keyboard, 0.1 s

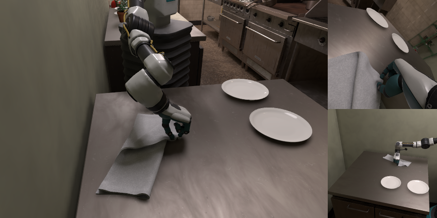R 40 472 575, 2 100 -4, 95 0 32, 4, tips 15 33 122, 16 61 123, 7 44 71, -10 40 63, -21 39 57. Camera 487, 0 54 84, 100 0 0

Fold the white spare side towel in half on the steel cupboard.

> x1 thumb 0 -1 1 index 0 2 1
